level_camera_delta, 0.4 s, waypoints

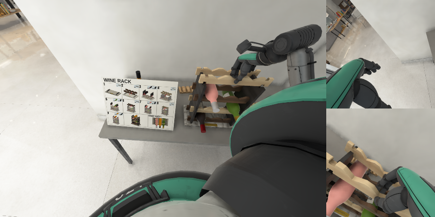R 312 306 410, 2 100 1, 6 -1 100, 8, tips 14 36 125, 23 59 125, 6 58 126, -10 42 56, -22 42 51. L -531 91 184, 0 100 0, 45 0 -89, 96, tips 15 12 123, 21 -106 124, 4 -106 125, -13 -107 122, -28 -104 102. Base. Head -27 50. Camera 658, 1 78 62, 100 -1 0

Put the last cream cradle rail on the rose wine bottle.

R500516499500500500492t501511497i499496499m500494498r500500500l501499500 L500500499 E501500
